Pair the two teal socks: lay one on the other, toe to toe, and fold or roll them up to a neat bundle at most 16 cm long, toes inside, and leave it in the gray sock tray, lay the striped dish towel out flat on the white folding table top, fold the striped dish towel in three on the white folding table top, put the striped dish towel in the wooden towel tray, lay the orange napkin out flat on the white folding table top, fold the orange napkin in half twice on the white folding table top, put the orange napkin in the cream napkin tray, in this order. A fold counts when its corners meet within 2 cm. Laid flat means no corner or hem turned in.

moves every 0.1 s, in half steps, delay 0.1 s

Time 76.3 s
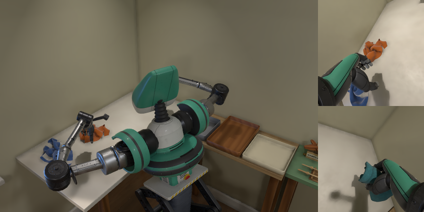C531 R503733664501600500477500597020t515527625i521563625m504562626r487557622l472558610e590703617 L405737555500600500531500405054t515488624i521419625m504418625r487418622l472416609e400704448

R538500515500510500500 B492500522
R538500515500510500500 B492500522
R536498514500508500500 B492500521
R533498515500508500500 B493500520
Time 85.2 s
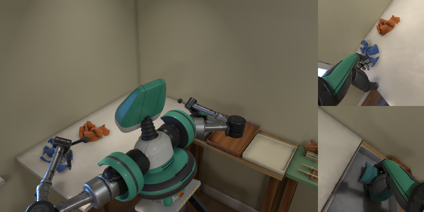C531 R563763627500600499571501570020t514528625i521563625m504562625r487557622l472558610e597710542 L387737508500600500546500411054t515488624i521419625m504418625r487418622l472416609e398704402

R500508500
R500508500
R501508498502500501500
R501508498
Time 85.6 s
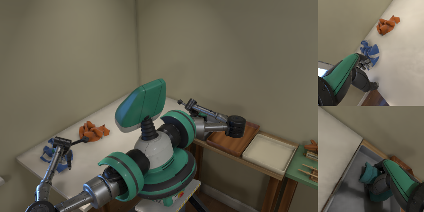C531 R563765627500600499571501570020t514528625i521563625m504562625r487557622l472558610e597710542 L387737508500600500546500411054t515488624i521419625m504418625r487418622l472416609e398704402

R501506498
R500500500
hold
hold
hold
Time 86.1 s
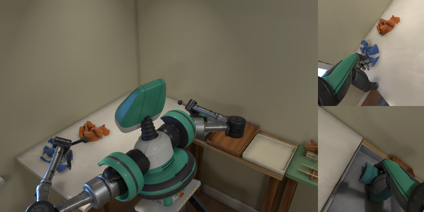C531 R563766627499600500571500570019t515528625i521562625m504561625r487557622l472558610e597710541 L387737508500600500546500411054t515488624i521419625m504418625r487418622l472416609e398704402

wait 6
R500498500
R498496499t500497500i500505500m500506500r500507500l499507501
Rt500488500i500514500m500515500r500516500l499518501
Rt501484500i500519500m500518500r501520500l500520501
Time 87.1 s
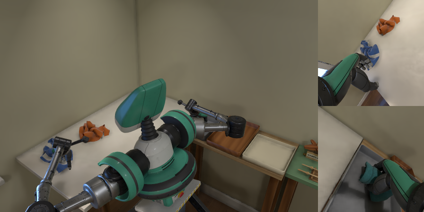C531 R563765627499600500571500570024t514526625i521565625m504565625r487560622l472562610e597710541 L387737508500600500546500411054t515488624i521419625m504418625r487418622l472416609e398704402

Rt501485500i500515500m500515500l499518499
Rt500492500r500511499l501511498
Rr500507499l501507498
hold
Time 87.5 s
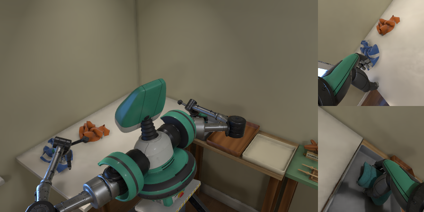C531 R563765627499600500571500570057t515510625i521582625m504582626r488580622l471583610e597710541 L387737508500600500546500411054t515488624i521419625m504418625r487418622l472416609e398704402

Rt500501500
Rr500501500
hold
R502500501t500498500i500503500m500503500r500503500l500502500
R503500502t500492500i500508500m500509500r500509500l501505500
R505498503t500487500i500514500m500514500r500514500l500509498
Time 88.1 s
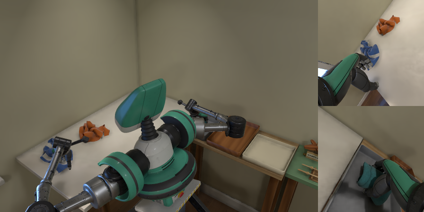C531 R563765627499600500571500570059t515510625i521584626m504584626r488585621l472587609e597710541 L387737508500600500546500411054t515488624i521419625m504418625r487418622l472416609e398704402

Rt500483500i500516500m500517500r500515500l500511496
Rr500511500l500509496
R501500498l500507496
Rt500498500
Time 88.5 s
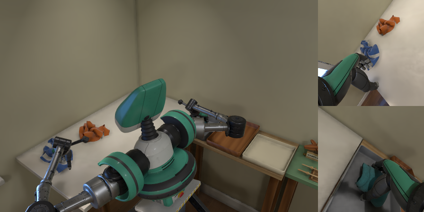C531 R563765628499600500571500570094t515493624i521602625m503602626r488601622l473599605e597710541 L387737508500600500546500411054t515488624i521419625m504418625r487418622l472416609e398704402

hold
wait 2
Rl499504498
hold
hold
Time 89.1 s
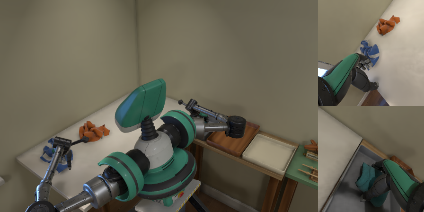C531 R563765628499600500571500570096t515492624i521602626m503602626r488602622l473598605e597710541 L387737508500600500546500411054t515488624i521419625m504418625r487418622l472416609e398704402

hold
R503476502
R506450506
R501422510
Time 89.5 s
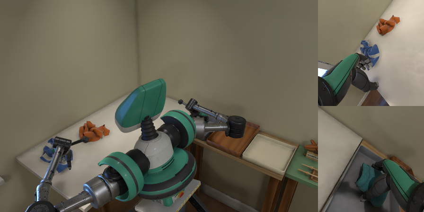C531 R564762628499600500571500570096t515492624i521602626m503602626r488602622l473600604e597709541 L387737508500600500546500411054t515488624i521419625m504418625r487418622l472416609e398704402

R494404513e498496522
R486410515498496499500
R479428515500490500500
R470448514500482500500
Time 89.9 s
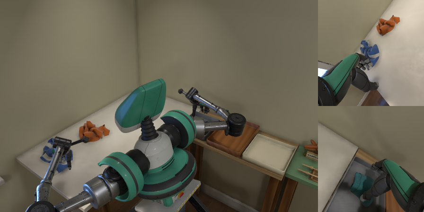C531 R562743631500600500570500571095t515492624i521602626m504602626r488602622l473600604e596707546 L387737508500600500546500411054t515488624i521419625m504418625r487418622l472416609e398704402

R458464513500472500500
R442472512500468500500e495504530
R430474509500468500500
R417478506500466500500
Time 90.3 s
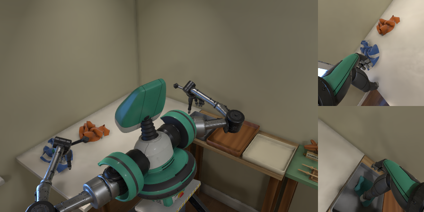C531 R553736633500600500557500582095t515492624i521602626m504602626r488602622l473600604e595707550 L387737508500600500546500411054t515488624i521419625m504418625r487418622l472416609e398704402

R410480506500466500500
R403484502500468500500
R400488500500468500500e476500563
R398490499500466500500
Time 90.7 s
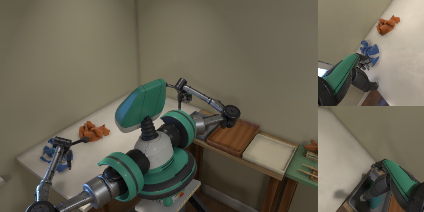C531 R534732634501600500534500594095t515492624i521602626m504602626r488602622l473600604e592706562 L387737508500600500546500411054t515488624i521419625m504418625r487418622l472416609e398704402

R401490498502466501500
R405494496502468501500
R408496495499468502500
R411498494499468502500
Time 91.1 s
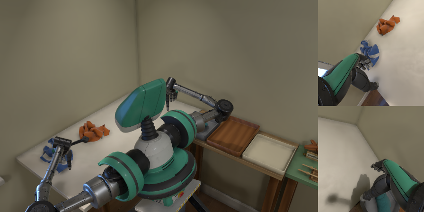C531 R512730634501600500510500599095t515492624i521602626m504602626r488602622l473600604e585705575 L387737508500600500546500411054t515488624i521419625m504418625r487418622l472416609e398704402

R412500493500466500500
R413500491502466501500
R411500490501468503500
R411498487499468502500
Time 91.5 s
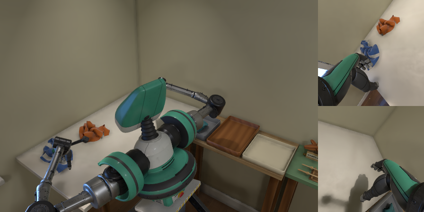C531 R493730632501600500485500599095t515492624i521602626m504602626r488602622l473600604e577704586 L387737508500600500546500411054t515488624i521419625m504418625r487418622l472416609e398704402

R412498486500466500500
R410498485502468501500
R408500483501468503500
R408500481499466502500
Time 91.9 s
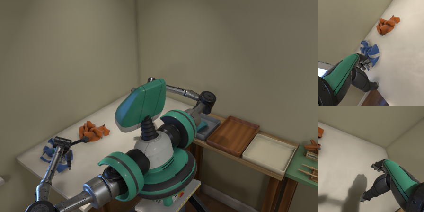C531 R471730629501600500458500591095t515492624i521602626m504602626r488602622l473600604e562703598 L387737508500600500546500411054t515488624i521419625m504418625r487418622l472416609e398704402

R409500479500468500500
R415500481502470501500
R424500482502474501500e445494522
R440498485501480503500
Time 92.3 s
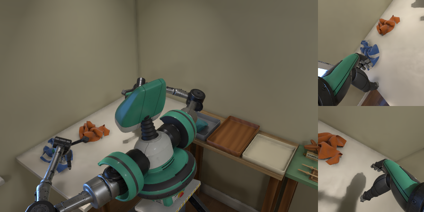C531 R453730625501600500440500580095t515492624i521602626m504602626r488602622l473600604e551704603 L387737508500600500546500411054t515488624i521419625m504418625r487418622l472416609e398704402

R457498489501486503500
R478502493500492500500
hold
hold
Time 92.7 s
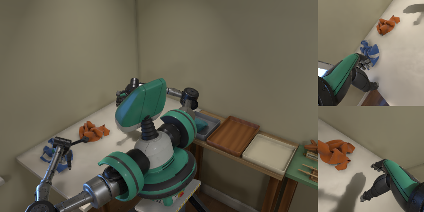C531 R443730622501600500431500572095t515492624i521602626m504602626r488602622l473600604e543703606 L387737508500600500546500411054t515488624i521419625m504418625r487418622l472416609e398704402

hold
hold
R476500489500498500500t500503500m500498500r500498500l500497502
R448502481500496500500t500509500i500494500m500492500r500492500l500493503
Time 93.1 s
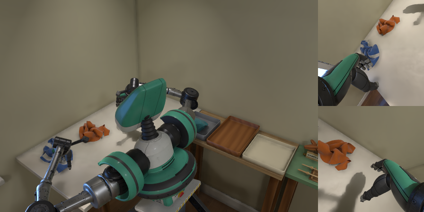C531 R444730622500600500431500573095t515492624i521602626m504602626r488602622l473600604e544703606 L387737508500600500546500411054t515488624i521419625m504418625r487418622l472416609e398704402

R425506473500494500500t500512500i500490500m500489500r500488500l500490504
R412510467500494500500t500511500i500490500m500489500r500488500e419496512
R410514466499494502500t500511500i500491500m500488500r500488500l500492502
R417516470501492503500t500506500i500490500m500488500r500490500l500492501
